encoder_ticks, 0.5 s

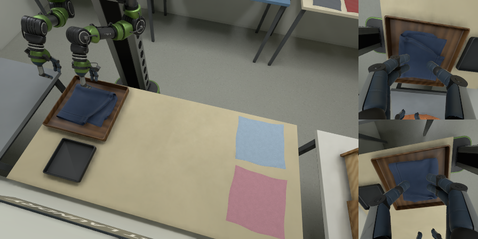R joints -21 -5 122 -16 -79 -158, 460 -112 239, 0 0 -100, -100 6 0, 34, tips 0 -27 146, 12 25 147, -12 25 147. L joints -20 -5 121 -14 -79 -159, 462 107 238, 0 0 -100, 100 4 0, 34, tips 0 26 145, 12 -26 147, -12 -25 147. Torso joints 779. Base. Camera 957 679 1016, -46 -9 -88, -25 97 3
1814,1990,3431,1870,1147,250,34,0,-27,146,12,25,147,-12,25,147,1819,1994,3425,1884,1150,237,34,0,26,145,12,-26,147,-12,-25,147,779,0,0,2048

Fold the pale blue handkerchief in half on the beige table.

1813,1990,3431,1869,1146,251,34,0,-27,146,12,25,147,-12,25,147,1819,1994,3425,1885,1150,236,34,0,27,145,12,-25,147,-12,-25,147,779,-1,43,2048
